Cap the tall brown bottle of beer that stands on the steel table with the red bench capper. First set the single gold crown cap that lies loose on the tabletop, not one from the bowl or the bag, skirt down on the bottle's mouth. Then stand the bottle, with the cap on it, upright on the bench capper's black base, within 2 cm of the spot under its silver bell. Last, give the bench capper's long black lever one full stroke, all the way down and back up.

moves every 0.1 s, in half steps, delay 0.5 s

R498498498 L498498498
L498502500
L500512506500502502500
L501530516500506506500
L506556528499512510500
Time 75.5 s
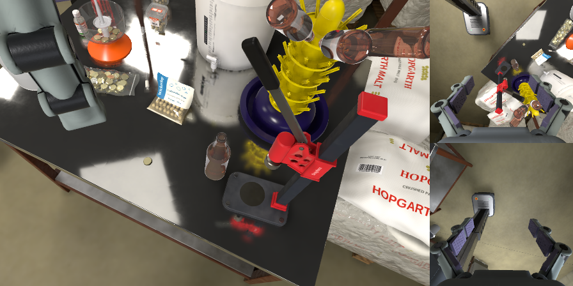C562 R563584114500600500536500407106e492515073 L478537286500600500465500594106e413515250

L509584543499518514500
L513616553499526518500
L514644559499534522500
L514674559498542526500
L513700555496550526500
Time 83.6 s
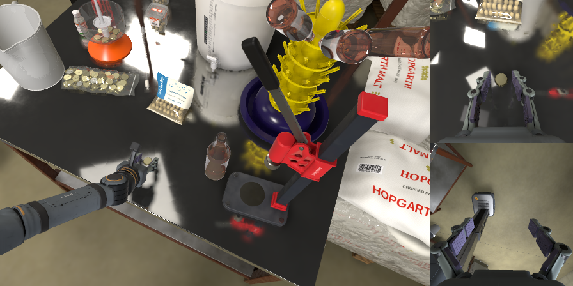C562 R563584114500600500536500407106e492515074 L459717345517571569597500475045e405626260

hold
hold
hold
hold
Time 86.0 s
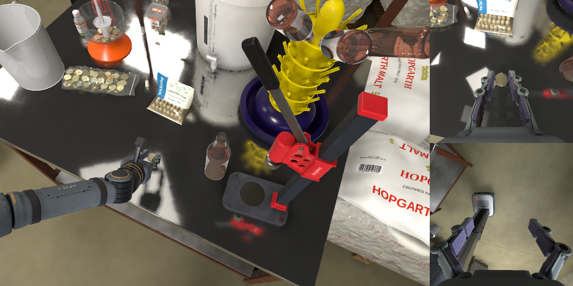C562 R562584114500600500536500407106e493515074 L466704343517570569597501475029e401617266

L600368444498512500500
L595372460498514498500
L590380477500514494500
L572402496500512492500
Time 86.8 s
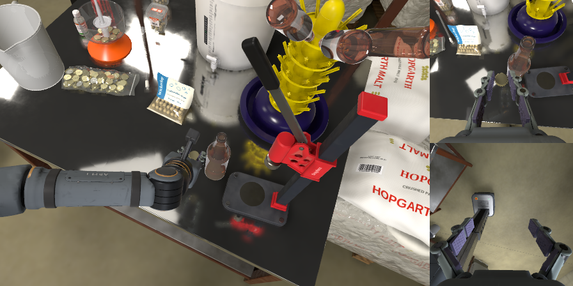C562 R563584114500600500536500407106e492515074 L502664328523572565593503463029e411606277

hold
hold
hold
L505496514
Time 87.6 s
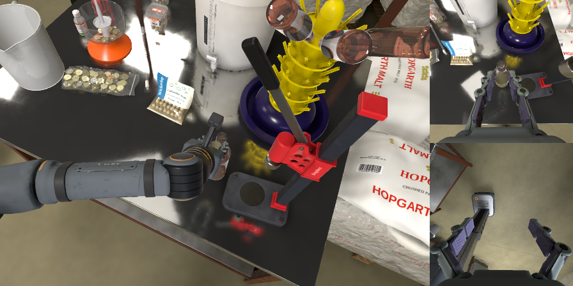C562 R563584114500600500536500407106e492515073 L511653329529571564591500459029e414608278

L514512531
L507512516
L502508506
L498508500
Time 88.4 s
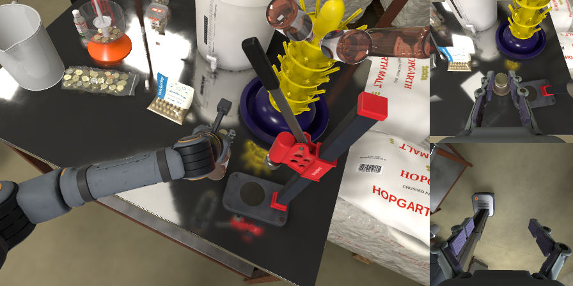C562 R563584114500600500536500407106e492515073 L515655339529571565591500459029e422618274

L498508498
hold
hold
hold
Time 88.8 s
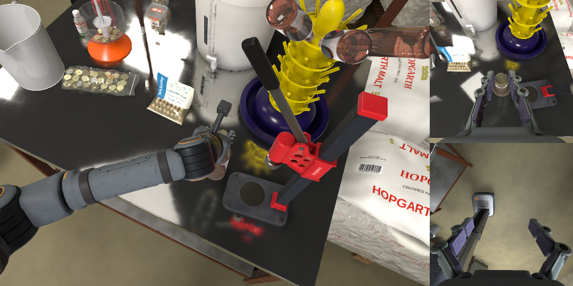C562 R563584114500600500536500407106e492515073 L515656339529570565591500459029e423619273

hold
L496496498
L496490498
L496488496
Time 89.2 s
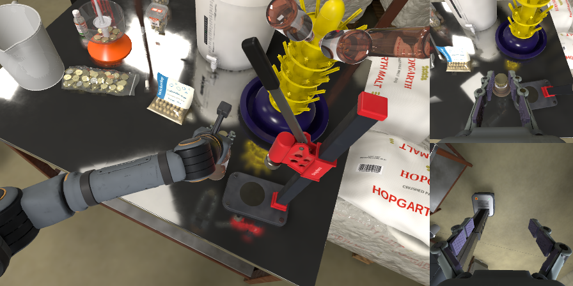C562 R563584114500600500536500407106e492515073 L516657339529570565591500459030e423620273

L496488494
hold
hold
hold
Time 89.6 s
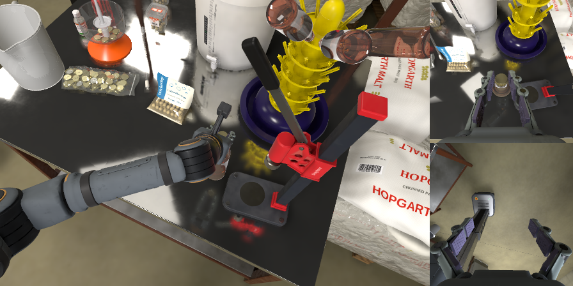C562 R563584114500600500536500407106e492515074 L516657339529570565591500459029e423620273

L498496498
hold
hold
hold
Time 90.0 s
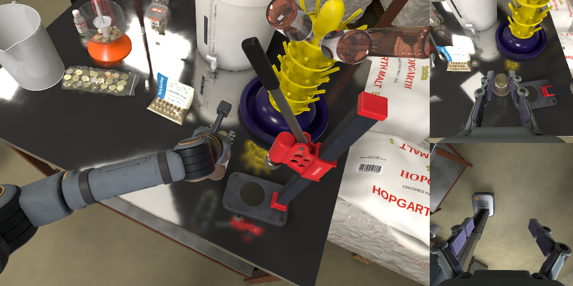C562 R563584114500600500536500407106e492515073 L515656339529570565591500459029e422619273

hold
L496496498
hold
L498496498
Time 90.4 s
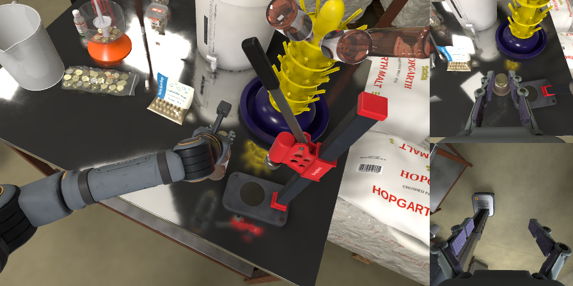C562 R563584114500600500536500407106e492515073 L515656339529570565591500459029e422619273

hold
hold
hold
L496500498
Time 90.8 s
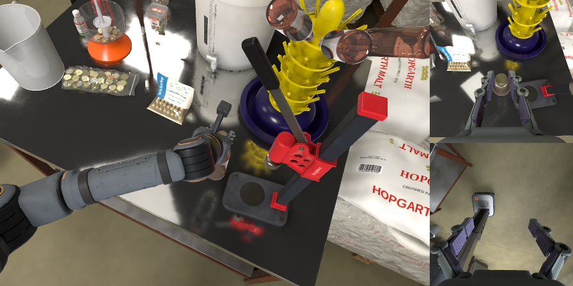C562 R563584114500600500536500407106e492515073 L515656339529570565591500459029e422619273

L496502498
L496504498
L498504498
L498506498
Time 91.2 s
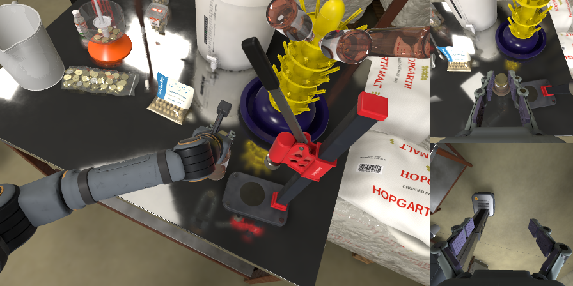C562 R563584114500600500536500407106e492515073 L515655339529570565591500459029e422619273

L498506498
L498504498
hold
hold
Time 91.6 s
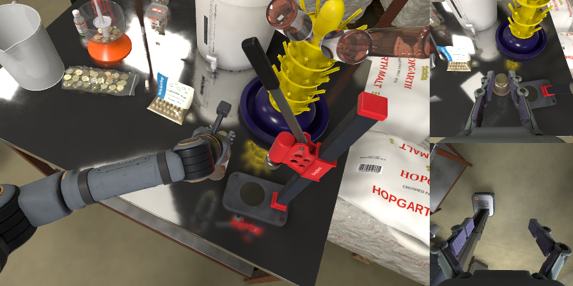C562 R563584114500600500536500407106e492515073 L515656339529570565591500459029e422619273

hold
L498500498
L498502498
hold
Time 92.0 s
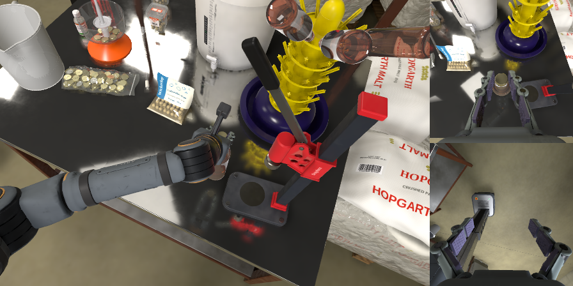C562 R563584114500600500536500407106e492515073 L515657339529570565591500459029e422620273

hold
hold
L498498498500500500521
L496496498502502498540
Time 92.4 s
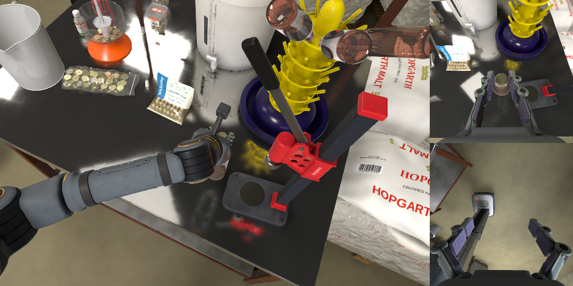C562 R563584114500600500536500407106e492515073 L515657338529570565591500459029e422620273

L491504491508506496540
L485514483514512493540
L478528473521520489540
L472534466525524485540
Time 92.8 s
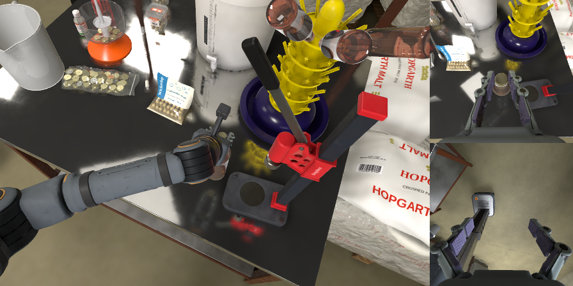C562 R563584114500600500536500407106e492515073 L515657338529570565591500459029e422620273

L474534466523524487531
L480530469519520489500
L487520477510514493500
hold
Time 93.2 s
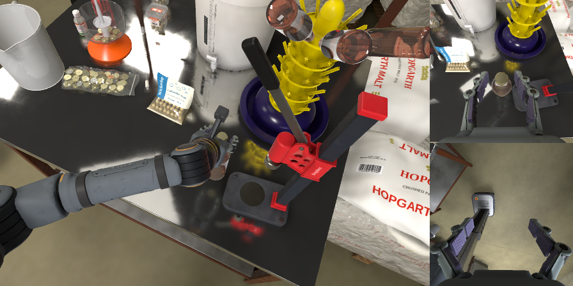C562 R563584114500600500536500407106e492515073 L515658338532568566590500457062e419618273

hold
hold
hold
hold
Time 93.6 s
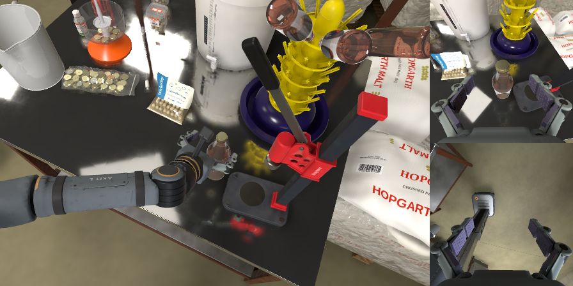C562 R562584114500600500536500407106e492515074 L511664333545555570584500446106e408612273

L498516500506500496500
L500540504513500491500
L502574506523500483500
L504598508531500480500
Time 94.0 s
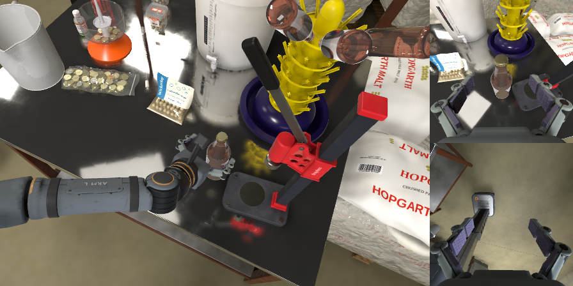C562 R563584114500600500536500407106e492515074 L510666332547554570583500444106e407612273

L506604506533500478500
L508600504533500478500
L514592507525502483500
L521584513
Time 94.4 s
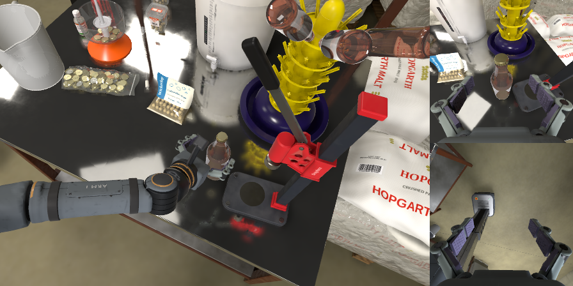C562 R563584114500600500536500407106e492515074 L510668332548552571583500444106e408616270

L525572520
L524556526
L519538523
hold
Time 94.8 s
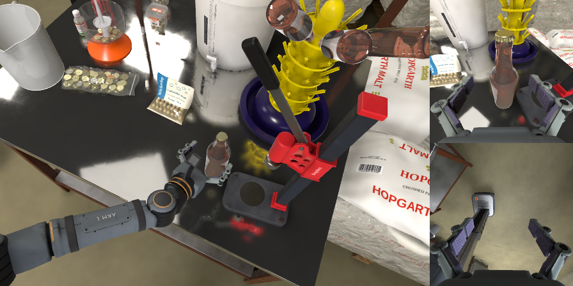C562 R563584114500600500536500407106e492515074 L511682335552533579583500445106e414634255

hold
L498502500500500500460
L498500498500500500460
L498498498500500500460
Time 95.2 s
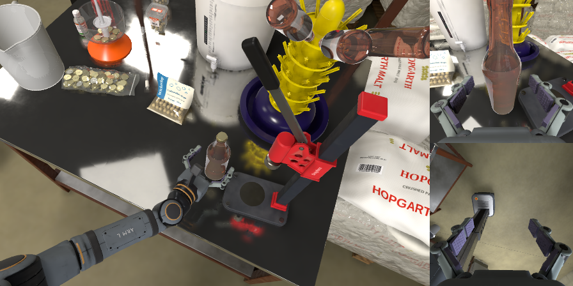C562 R563584114500600500536500407106e492515073 L515694338554525580583500444106e426641250

hold
L498498500500500500460
L498498500500500500469
hold
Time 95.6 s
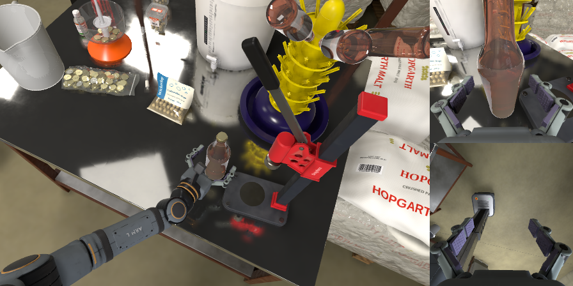C562 R563584114500600500536500407106e492515073 L516697340554526580583500444106e430641250

hold
hold
hold
L496478500
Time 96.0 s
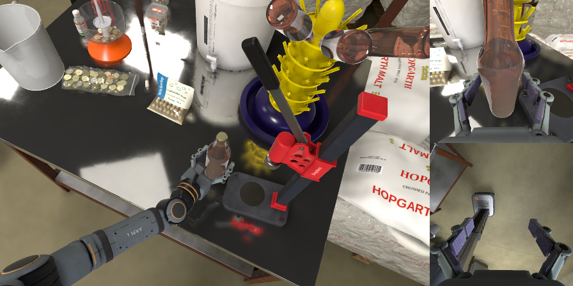C562 R563584114500600500536500407106e492515074 L516697340554526580583500444075e430641250

L498460498
L508446492500504500500
L523444481502508498500
L544456463502512498500
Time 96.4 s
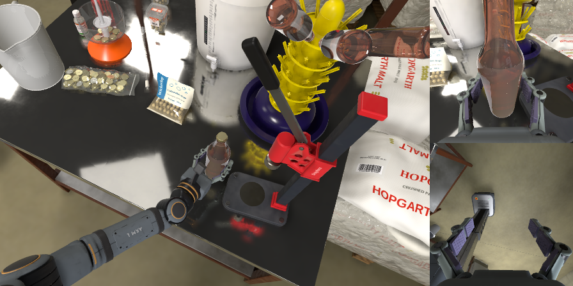C562 R563584114500600500536500407106e492515073 L516697340554526580583500444069e431641250

L569472446502512498500
L584486439
L586494439502508500500
L571496448
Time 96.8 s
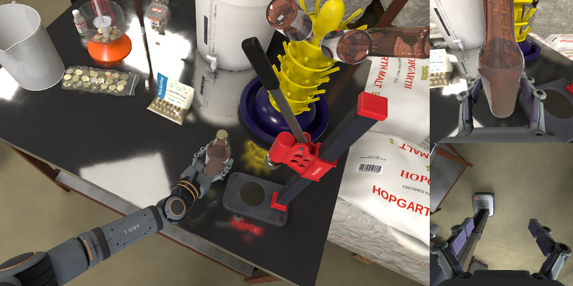C562 R563584114500600500536500407106e492515073 L516694341554527580583500444069e427641251

L553496459500506500500
L530494474
hold
hold
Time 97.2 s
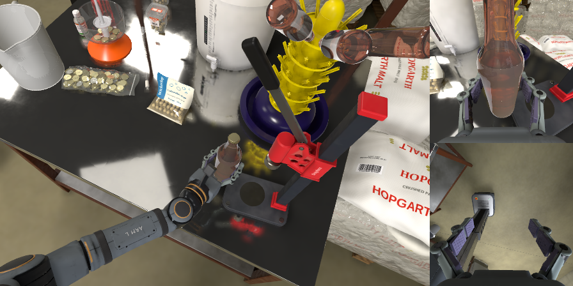C562 R562584114500600500536500407106e492515073 L525689334559526577579500439069e429642249

hold
hold
hold
L498494496
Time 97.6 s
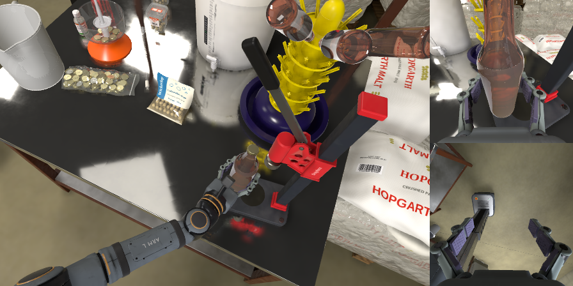C562 R563585114500600500536500407106e492515073 L535690328561526575578501437069e436644245

hold
L496494494
hold
hold
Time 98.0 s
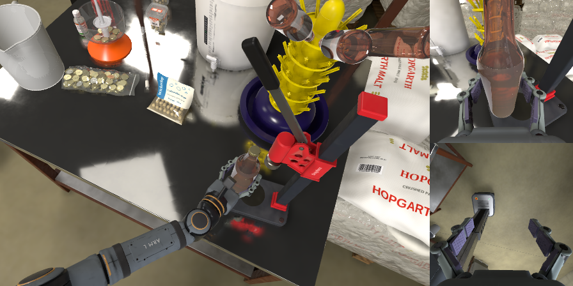C562 R563584114500600500536500407106e492515073 L536689327561526575577500437069e436644244

hold
hold
L504496492502500498500
L513498489
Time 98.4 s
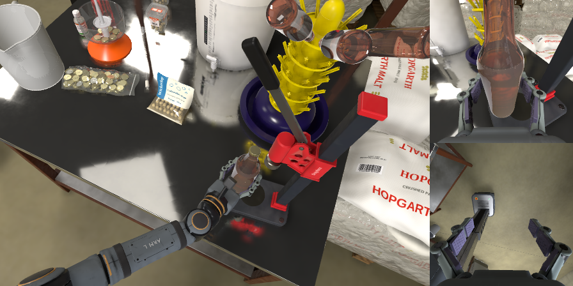C562 R563584114500600500536500407106e492515073 L536690327561526575577500437069e436644244

L517500485
L521500483
L523500481
L525496479
